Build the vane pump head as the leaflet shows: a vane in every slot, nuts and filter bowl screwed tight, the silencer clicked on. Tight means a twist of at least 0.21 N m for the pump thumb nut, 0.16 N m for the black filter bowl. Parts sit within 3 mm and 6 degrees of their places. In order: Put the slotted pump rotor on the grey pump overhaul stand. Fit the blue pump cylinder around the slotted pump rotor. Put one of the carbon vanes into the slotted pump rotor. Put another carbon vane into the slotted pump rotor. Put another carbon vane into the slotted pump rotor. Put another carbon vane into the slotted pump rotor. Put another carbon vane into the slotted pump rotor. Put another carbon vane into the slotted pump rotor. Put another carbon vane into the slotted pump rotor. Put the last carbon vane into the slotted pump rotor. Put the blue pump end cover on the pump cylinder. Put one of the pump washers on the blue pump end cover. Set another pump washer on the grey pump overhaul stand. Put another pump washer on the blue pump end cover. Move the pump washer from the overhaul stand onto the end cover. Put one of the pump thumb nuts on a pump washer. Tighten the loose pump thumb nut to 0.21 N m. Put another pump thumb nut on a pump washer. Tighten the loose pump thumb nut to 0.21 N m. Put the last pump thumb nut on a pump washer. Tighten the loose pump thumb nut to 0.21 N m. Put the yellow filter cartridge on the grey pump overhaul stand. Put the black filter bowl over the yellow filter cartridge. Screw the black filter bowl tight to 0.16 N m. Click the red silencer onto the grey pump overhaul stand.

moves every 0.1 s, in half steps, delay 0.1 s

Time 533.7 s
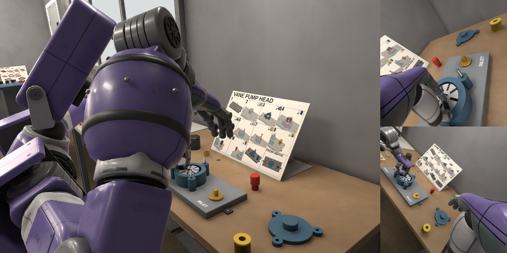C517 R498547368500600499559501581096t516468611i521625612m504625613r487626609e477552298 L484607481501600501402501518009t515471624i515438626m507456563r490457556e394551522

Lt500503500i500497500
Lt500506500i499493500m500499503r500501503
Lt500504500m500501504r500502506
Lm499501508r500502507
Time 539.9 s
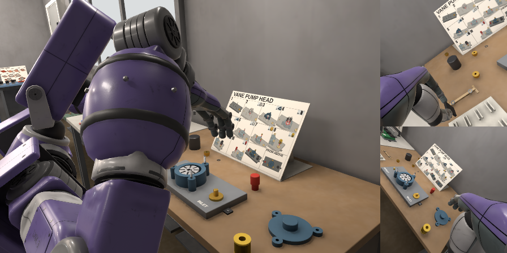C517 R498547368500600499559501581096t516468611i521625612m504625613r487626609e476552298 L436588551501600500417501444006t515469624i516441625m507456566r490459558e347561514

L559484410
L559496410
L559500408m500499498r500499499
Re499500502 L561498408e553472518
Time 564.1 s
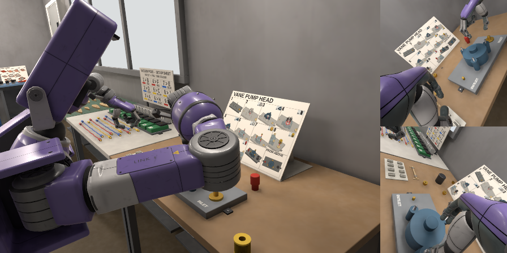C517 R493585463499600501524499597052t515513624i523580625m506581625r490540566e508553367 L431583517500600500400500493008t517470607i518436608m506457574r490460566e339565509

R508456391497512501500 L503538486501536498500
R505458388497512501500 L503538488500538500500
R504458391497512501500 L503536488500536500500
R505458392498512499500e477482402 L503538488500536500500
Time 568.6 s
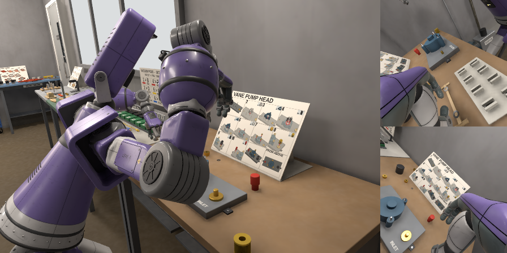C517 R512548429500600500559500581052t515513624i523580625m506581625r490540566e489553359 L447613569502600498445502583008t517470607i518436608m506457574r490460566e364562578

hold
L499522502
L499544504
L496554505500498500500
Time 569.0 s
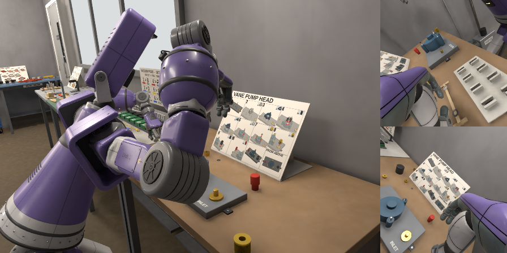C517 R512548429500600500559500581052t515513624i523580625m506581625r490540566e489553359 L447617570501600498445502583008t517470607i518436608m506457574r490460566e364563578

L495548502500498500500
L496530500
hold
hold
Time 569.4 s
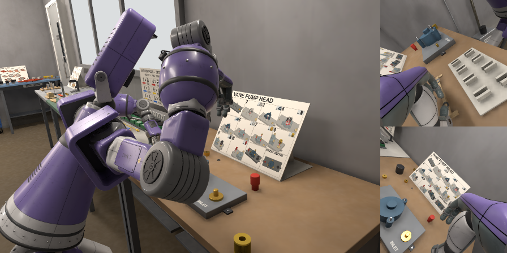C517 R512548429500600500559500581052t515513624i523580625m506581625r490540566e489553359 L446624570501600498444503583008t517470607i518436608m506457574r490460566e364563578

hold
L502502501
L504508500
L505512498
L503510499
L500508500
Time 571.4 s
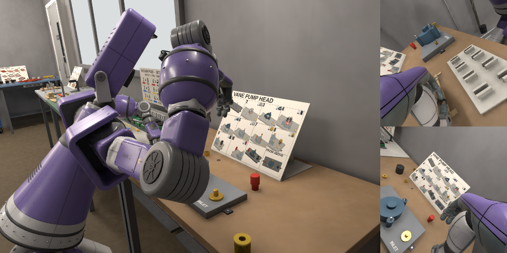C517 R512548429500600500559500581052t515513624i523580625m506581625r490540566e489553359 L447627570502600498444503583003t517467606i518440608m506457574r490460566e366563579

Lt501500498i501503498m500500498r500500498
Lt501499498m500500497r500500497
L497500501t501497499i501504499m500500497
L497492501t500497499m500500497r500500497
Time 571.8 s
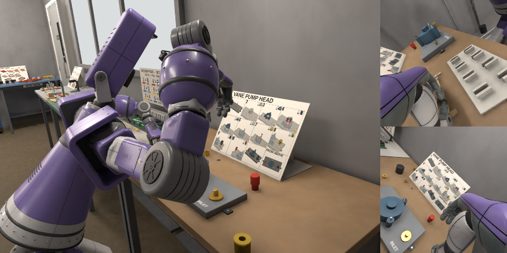C517 R512548429500600500559500581052t515513624i523580625m506581625r490540566e489553359 L447627570501600498444503583003t518467606i519441607m506457572r490460564e366563579

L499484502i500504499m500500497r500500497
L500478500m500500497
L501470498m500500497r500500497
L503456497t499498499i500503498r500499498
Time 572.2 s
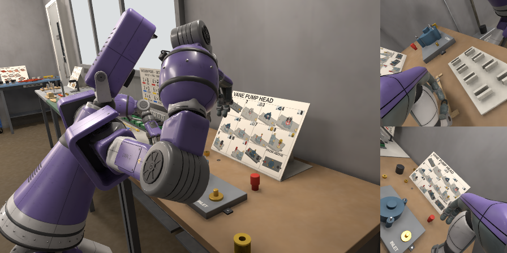C517 R512548429500600500559500581052t515513624i523580625m506581625r490540566e489553359 L446623570501600498444502583003t518467606i518441608m506457568r490460561e365563578

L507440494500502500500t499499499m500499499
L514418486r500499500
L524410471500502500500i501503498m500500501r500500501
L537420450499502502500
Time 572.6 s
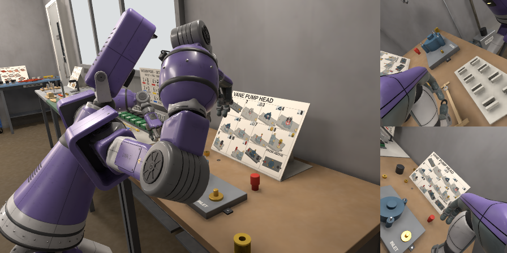C517 R512548429500600500559500581052t515513624i523580625m506581625r490540566e489553359 L448609568502600498445502583003t518467606i518441608m506456567r490459559e366561579

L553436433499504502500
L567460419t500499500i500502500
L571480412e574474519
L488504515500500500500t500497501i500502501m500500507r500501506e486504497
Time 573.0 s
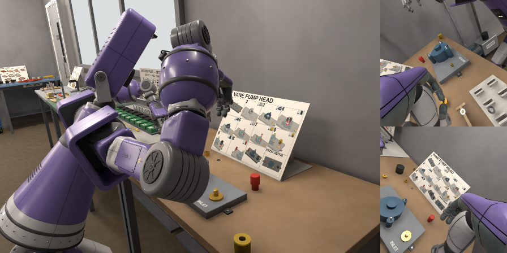C517 R512548429500600500559500581052t515513624i523580625m506581625r490540566e489553359 L460598553501600498446502584001t517466606i519444607m506456568r490459560e379557583

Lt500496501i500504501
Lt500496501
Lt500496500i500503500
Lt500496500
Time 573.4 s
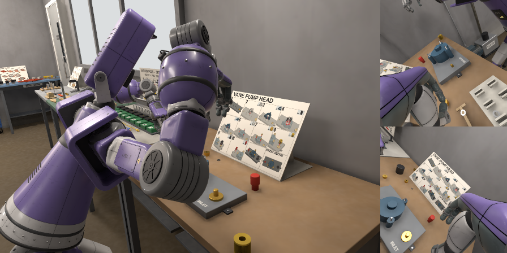C517 R512547430501600500559499581052t515513624i523580625m506581625r490540566e489553359 L456598558501600498446502584000t517462607i519447608m506457574r490460566e373559582

Lt500496500
L499502504500498500500t500499500
L503504514500484500500t500502500i500498500
L508508523500470500500t500507500i499492500
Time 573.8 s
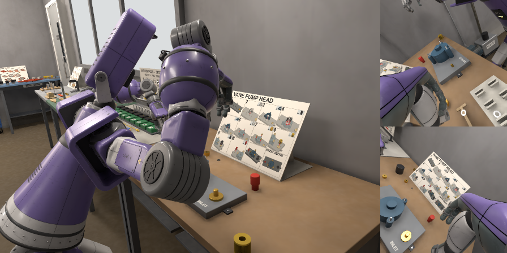C517 R512548430500600500559500581052t515513624i523580625m506581625r490540566e489553359 L457599558501600498445502584000t517460607i519447608m506457574r490460566e373559581

L509512527500462500500t500510499i499489499
L507514526500462500500t500508500
L507514526500462500500t500505500
L509514527501462498500t500502500
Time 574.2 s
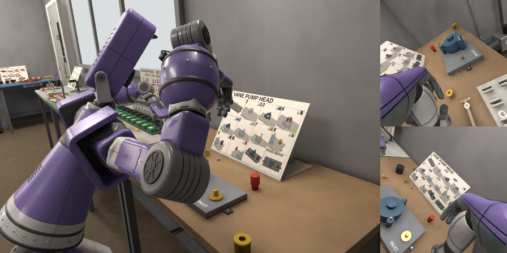C517 R512548429500600500559500581052t515513624i523580625m506581625r490540566e489553359 L458601563501600498425502566008t517469607i518437607m506456574r490460566e369560580

L509512527501462498500
L508512529500460500500
L510512528500462500500
L510512528500462500500
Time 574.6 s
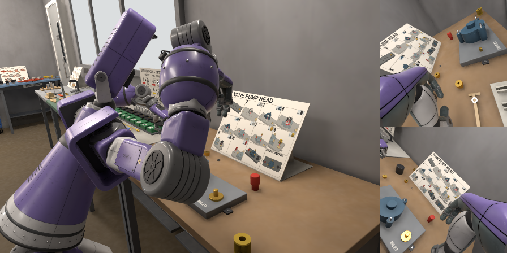C517 R512548429500600500559500581052t515513624i523580625m506581625r490540566e489553359 L460604569501600499409502542009t517470606i518436607m506456574r490460566e366561579

L510512528501462498500
L509514527503462499500
L510514528502462501500
L511510526500462500500
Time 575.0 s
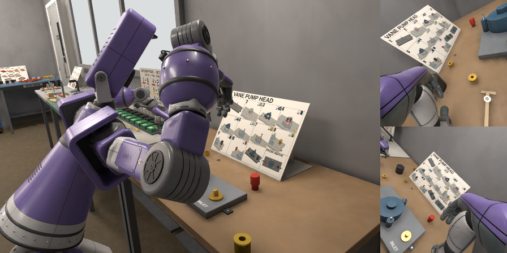C517 R512548429500600500559500581052t515513624i523580625m506581625r490540566e489553359 L463607575502600500401502516009t517470606i518436607m506456574r490460566e364562578

L513510527500462500500
L511510526501460498500
L511510526501462498500
L509512525500462500500
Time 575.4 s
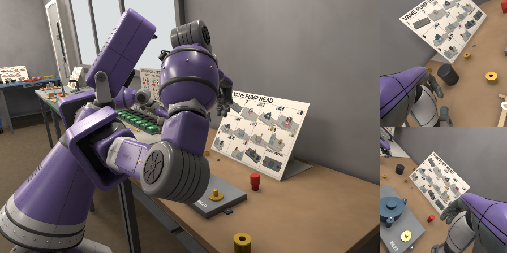C517 R512548429500600500559500581052t515513624i523580625m506581625r490540566e489553359 L465609581502600500401502487009t517470606i518436607m506456574r490460566e366562579

L509512525500460500500
L509512525500460500500
L509510527502462501500
L510512530502462501500
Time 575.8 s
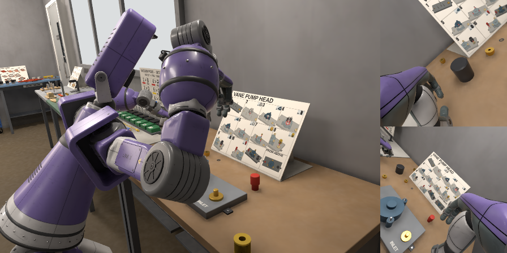C517 R512548429500600500559500581052t515513624i523580625m506581625r490540566e489553359 L467611586502600500408502460009t517470606i518436607m506456574r490460566e369562580

L510510530500462500500
L507510526500464500500
L505506515500478500500
hold
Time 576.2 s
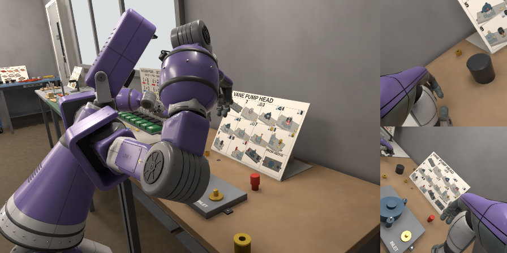C517 R512548429500600500559500581052t515513624i523580625m506581625r490540566e489553359 L469613592502600501422502438009t517470606i518436607m506456574r490460566e373562582

hold
hold
B497499500
B488495500
B474489501
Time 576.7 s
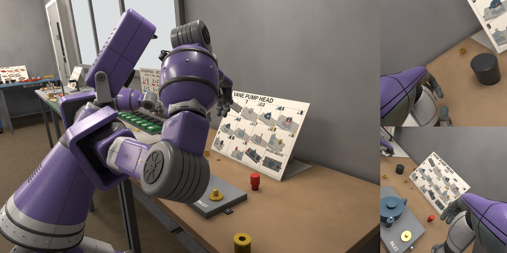C517 R512548429500600500559500581052t515513624i523580625m506581625r490540566e488553358 L469614592502600501422502437009t517470606i518436607m506456574r490460566e372562580

B461483501
B451479501
B445476501
B444476502
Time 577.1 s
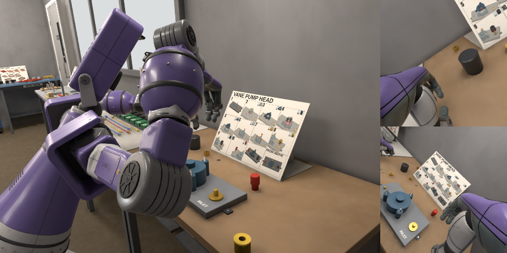C517 R500548414500600500559500581052t515513624i523580625m506581625r490540566e475553342 L457613577502600501422502437009t517470606i518436607m506456574r490460566e359562564

B445476502
B450478501
B459482501
B471488501
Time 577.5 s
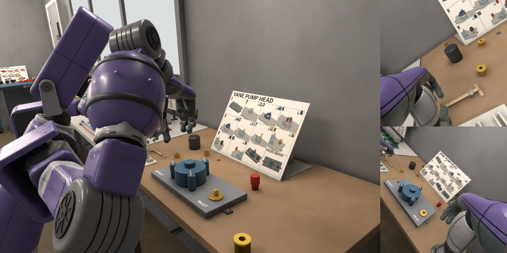C517 R485548395501600501559499581052t515513624i523580625m506581625r490540566e462553324 L441613558502600501423502437009t517470606i518436607m506456574r490460566e344562545

B484493501
hold
hold
hold
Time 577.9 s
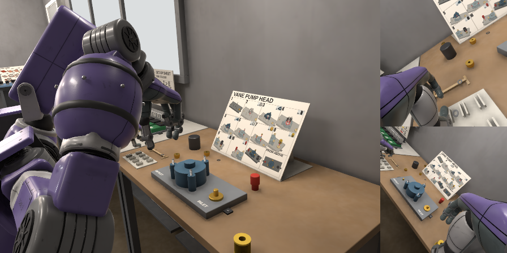C517 R481548390500600501559499581052t515513624i523580625m506581625r490540566e459553320 L437613553502600501423502436009t517470606i518436607m506456574r490460566e341562542

hold
hold
hold
hold
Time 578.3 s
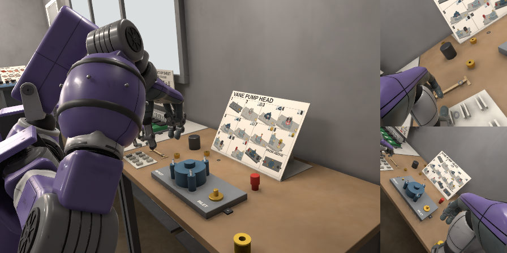C517 R482548391500600500559500581052t515513624i523580625m506581625r490540566e459553320 L437613553502600501423502436009t517470606i518436607m506456574r490460566e341562542

L498522499
L495544496
L495554496
L499548497
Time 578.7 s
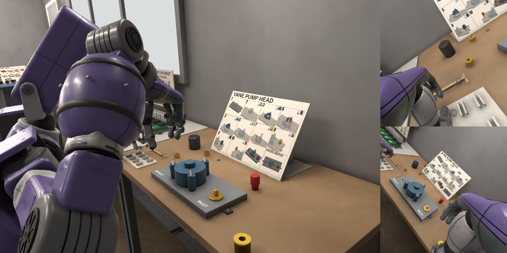C517 R482548391500600500559500581052t515513624i523580625m506581625r490540566e459553320 L436619553502600501423502436009t517470606i518436607m506456574r490460566e341563542

L500530500
hold
L500500500503500499500
hold
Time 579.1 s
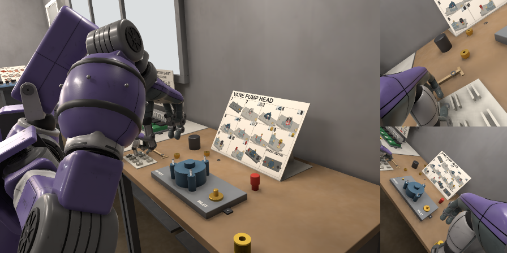C517 R482548391500600500559500581052t515513624i523580625m506581625r490540566e459553320 L436624553502600501423502436009t517470606i518436607m506456574r490460566e342564542

L500500500500500500500
L500500500
hold
hold
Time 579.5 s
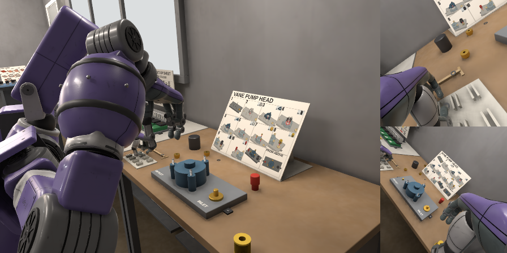C517 R482548391500600500559500581052t515513624i523580625m506581625r490540566e459553320 L436624553502600502423502436009t517470606i518436607m506456574r490460566e342564542

L499504502
L499510502
L499514502
L499512502
L499510502
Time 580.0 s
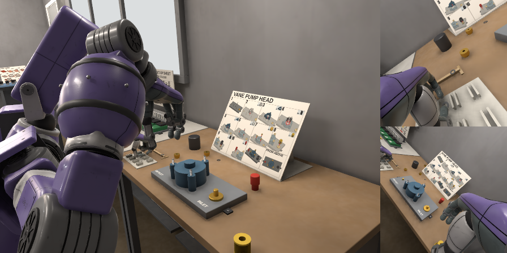C517 R482548391500600500559500581052t515513624i523580625m506581625r490540566e459553320 L436626553502600502423502436009t517470606i518436607m506456574r490460566e342564542

L498506499
L498506499
hold
L499504502
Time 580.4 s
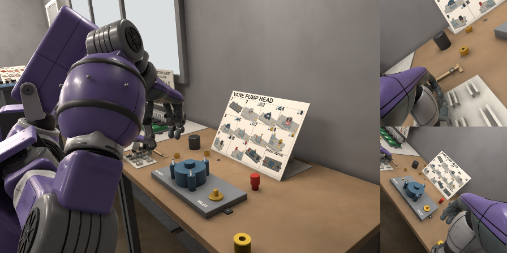C517 R482548391500600500559500581052t515513624i523580625m506581625r490540566e459553320 L436628553502600501423502436009t517470606i518436607m506456574r490460566e342564542

L499506502
hold
L500500500
hold
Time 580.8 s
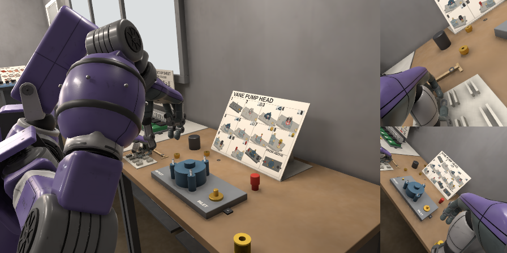C517 R482548391500600500559500581052t515513624i523580625m506581625r490540566e459553320 L436628553502600501423502436009t517470606i518436607m506456574r490460566e342564542

hold
L500500500
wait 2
Lt500495500i500504500
L499502502
Li500504500
Li500505500
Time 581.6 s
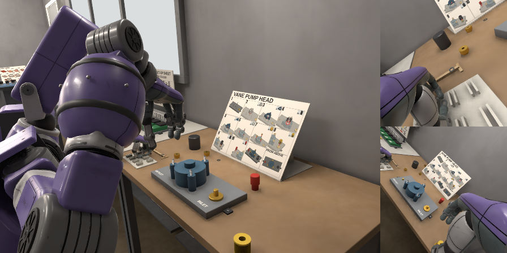C517 R482548391500600500559500581052t515513624i523580625m506581625r490540566e459553320 L436628553502600502423502436003t517466606i518439607m506457574r490460566e342564542

L500502500t500499500
Lt500502499i500501499m500500499
Lt501499498i501502498m500500497r500500497
L500500500
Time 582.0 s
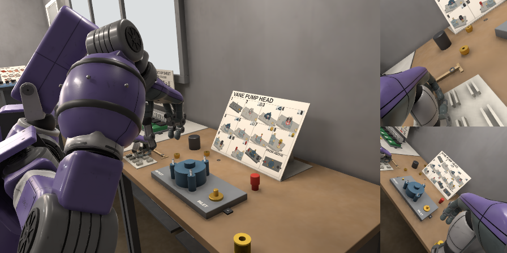C517 R482548391500600500559500581052t515513624i523580625m506581625r490540566e459553320 L436628553502600502423502436003t517467606i518441607m506457574r490460566e342564542

L500490500t500497499i500503499m500500497r500500497
L500482500m500500497r500500497
L500478500m500500497r500500497
L503468499500502500500t500497499i501504499m500500497r500500497
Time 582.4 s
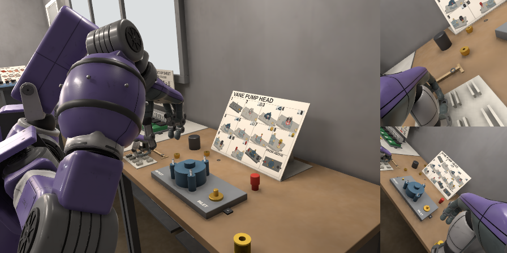C517 R482548391500600500559500581052t515513624i523580625m506581625r490540566e459553320 L436626553502600502423502436003t518466606i518441607m507456570r490460561e341564542

L503452499500506500500m500500497r500499498
L507432494500512500500
L516416487500516500500m500499498r500499499
L532412474500518500500
